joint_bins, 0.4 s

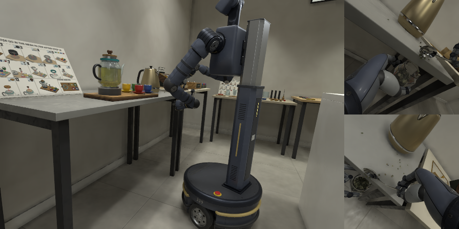R joints 44 38 -54 114 36 -76 28, 527 -118 845, 5 -9 -99, 87 49 0, 0, tips 14 42 124, 24 52 125, 7 54 125, -10 43 56, -22 42 51. L joints 36 18 -103 90 132 78 12, 474 -36 721, 67 -69 -26, -72 -70 0, 56, tips 15 -11 125, 24 -82 125, 6 -83 125, -10 -43 56, -22 -41 51. Torso joints 650. Base. Camera -559 1161 931, 67 -72 -19, -72 -69 7

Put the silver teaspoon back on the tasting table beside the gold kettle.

125 131 128 134 127 127 130 0 128 128 129 128 128 129 128 128 128 128 128 128 128 128 128 128 128 128 128 128 128 128 109 128 128 128 128 128 128 129 129 128 128 128 128 128 128 128 128 128 128 128
